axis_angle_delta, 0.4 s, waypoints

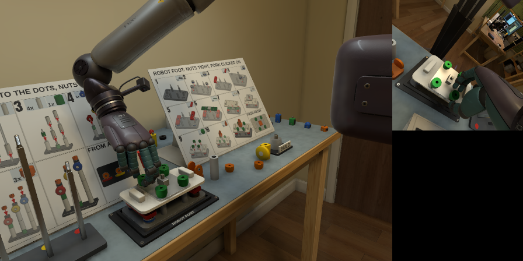R 493 162 77, 0 0 -100, -100 -4 0, 29, tips 15 25 124, 24 68 125, 6 68 125, -10 41 66, -21 39 60. Base. Camera 52 398 329, 71 -63 -31, -68 -73 -6

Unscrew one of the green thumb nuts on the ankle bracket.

position: 0.1 -0.1 0.0; rotation: 0.05 -0.60 0.80 0.5; gripper: 1.5; thumb: 0.0 0.7 0.0; index: 0.0 -0.6 0.0; middle: 0.0 -0.5 0.0; ring: 0.0 0.0 0.0; little: 0.0 0.0 0.0
base: 0.0 0.0 0.0
